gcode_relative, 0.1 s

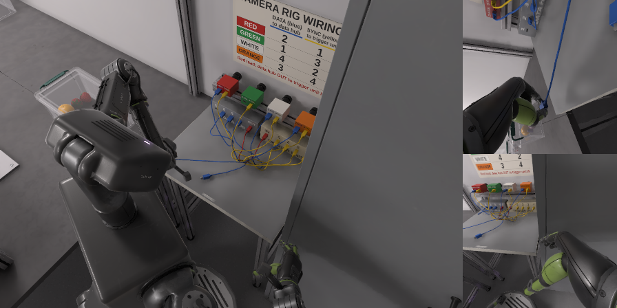R 312 -144 136, -14 61 -78, 98 22 0, 96, tips 15 -12 123, 21 106 124, 4 106 125, -13 107 122, -28 104 102. L 207 413 59, -36 49 -79, -81 -58 1, 3, tips 17 -35 124, 16 -61 125, 6 -45 63, -10 -43 56, -22 -42 51. Base. Camera 61 -356 1085, 30 50 -81, 85 -53 -1

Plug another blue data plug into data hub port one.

T2 G91 G1 X-8.5 Y13.6 Z0.4 A0.0 B-0.1 C-2.9 S0.0
